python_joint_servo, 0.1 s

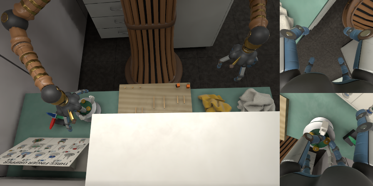R joints 72 71 -103 105 69 -83 143, 602 -415 134, -1 1 -100, -29 -96 0, 17, tips 0 -18 178, 121 0 175, 7 19 177, -119 0 176. L joints -59 -55 67 130 50 -97 104, 340 499 109, 0 0 -100, -1 -100 0, 150, tips 0 85 179, 85 0 179, 0 -84 179, -84 0 179. Torso joints 498. Base. Camera 861 50 1125, -33 -10 -94, -1 99 -10
right.servo_j([1.253, 1.240, -1.792, 1.826, 1.200, -1.452, 2.496])
right.gripper.move(0.017)
right.move_thumb(0.000, -0.018, 0.178)
right.move_index(0.121, 0.000, 0.175)
right.move_middle(0.007, 0.019, 0.177)
right.move_ring(-0.119, 0.000, 0.176)
left.servo_j([-1.032, -0.963, 1.173, 2.272, 0.867, -1.694, 1.807])
left.gripper.move(0.150)
left.move_thumb(0.000, 0.085, 0.179)
left.move_index(0.085, 0.000, 0.179)
left.move_middle(0.000, -0.084, 0.179)
left.move_ring(-0.084, 0.000, 0.179)
torso.move(0.498)
base.move(0.000, 0.000, 0.000)

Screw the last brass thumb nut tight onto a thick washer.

right.servo_j([1.260, 1.218, -1.776, 1.832, 1.172, -1.471, 2.640])
right.gripper.move(0.004)
right.move_thumb(0.000, -0.019, 0.178)
right.move_index(0.123, 0.000, 0.173)
right.move_middle(0.005, 0.019, 0.177)
right.move_ring(-0.120, 0.000, 0.176)
left.move_index(0.084, 0.000, 0.179)
left.move_middle(0.000, -0.085, 0.179)
left.move_ring(-0.085, 0.000, 0.179)
